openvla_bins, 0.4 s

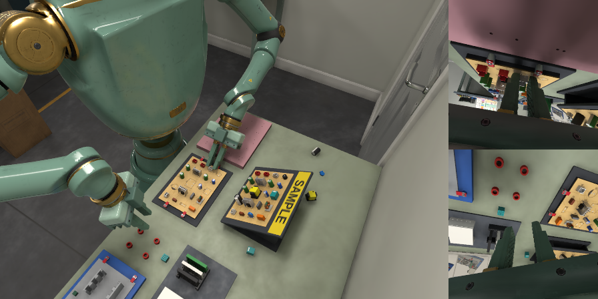R -189 163 712, 33 59 74, 1 -78 62, 26. L -35 45 924, -38 91 14, 86 41 -30, 12. Base. Camera 1585, 1 -62 -79

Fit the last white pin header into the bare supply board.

128 128 128 128 128 128 60 128 128 128 128 128 128 63 128 128 128
